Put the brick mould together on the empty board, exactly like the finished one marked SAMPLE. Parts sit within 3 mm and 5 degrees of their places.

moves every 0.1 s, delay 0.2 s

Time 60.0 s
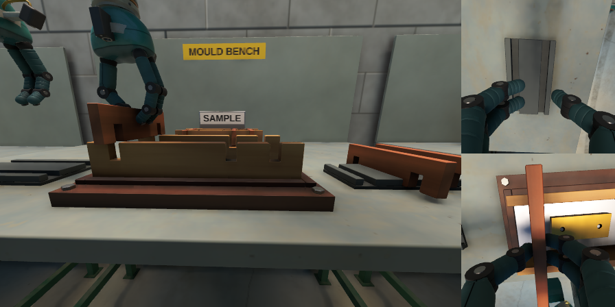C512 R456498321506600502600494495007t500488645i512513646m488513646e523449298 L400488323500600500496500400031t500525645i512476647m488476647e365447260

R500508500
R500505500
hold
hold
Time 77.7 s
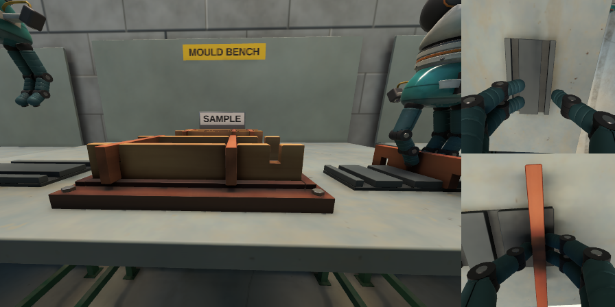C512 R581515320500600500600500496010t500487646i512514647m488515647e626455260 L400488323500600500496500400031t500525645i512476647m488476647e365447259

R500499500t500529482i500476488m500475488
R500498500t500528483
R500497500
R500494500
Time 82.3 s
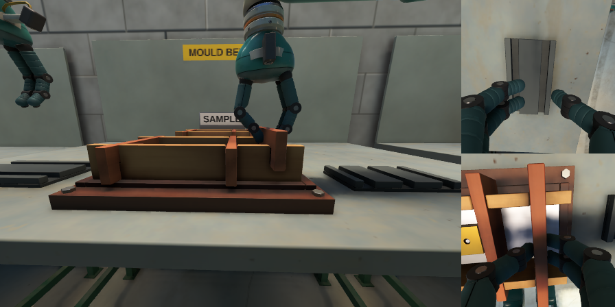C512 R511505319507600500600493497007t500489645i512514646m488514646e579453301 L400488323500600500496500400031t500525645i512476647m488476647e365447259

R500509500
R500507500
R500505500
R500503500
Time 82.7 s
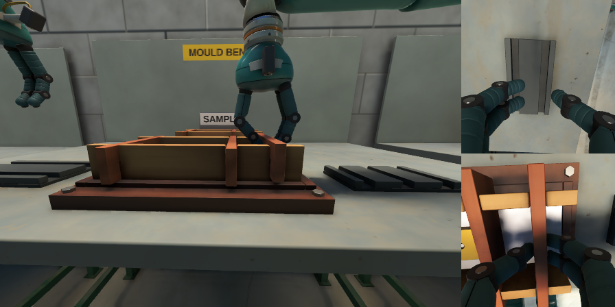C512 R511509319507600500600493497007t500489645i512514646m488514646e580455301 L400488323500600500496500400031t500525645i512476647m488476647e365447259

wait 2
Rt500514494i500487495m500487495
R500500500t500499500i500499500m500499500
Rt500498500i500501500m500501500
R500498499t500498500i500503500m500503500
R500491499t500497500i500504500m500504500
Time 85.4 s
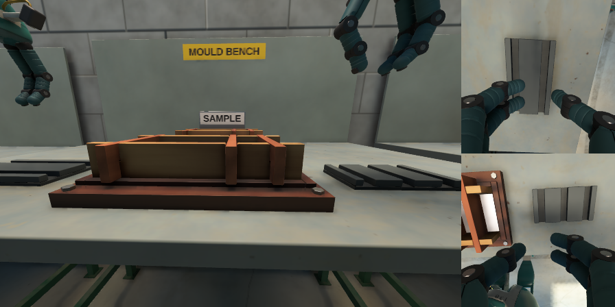C512 R548478313500600500600500497029t500477645i512523647m488523647e610442278 L400488323500600500496500400031t500525645i512476647m488476647e365447260

hold
hold
hold
hold
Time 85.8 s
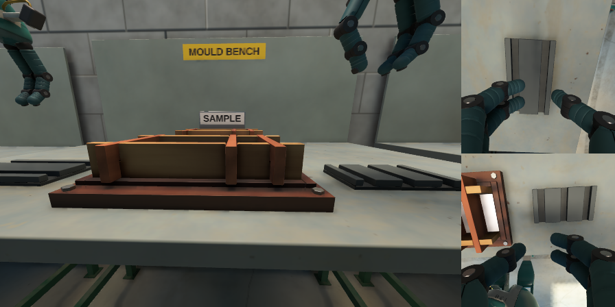C512 R548478313500600500600500496029t500477645i512523647m488523647e610442278 L400488323500600500496500400031t500525645i512476647m488476647e365447260

done
